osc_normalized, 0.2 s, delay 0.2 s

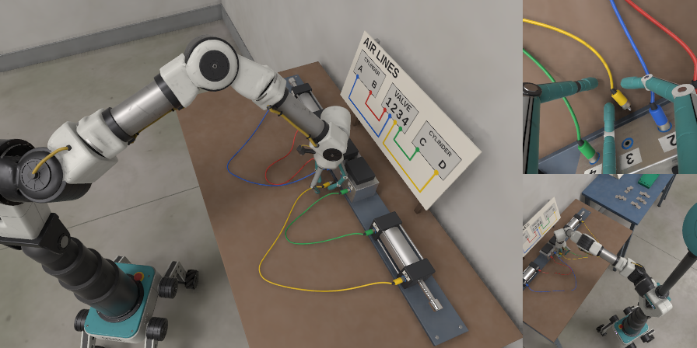R 309 -782 19, 0 0 -100, 82 -58 0, 35, tips 0 -25 199, 20 12 200, -20 11 199. Base. Camera -313 -689 968, 56 10 -82, 11 -99 -4

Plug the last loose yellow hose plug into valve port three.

[0.000, 0.000, 0.000, 0.000, 0.000, 0.000, 0.89, 0.000, 0.059, -0.017, -0.072, -0.042, -0.020, 0.068, -0.037, -0.023, 0.000, 0.000, 0.000]
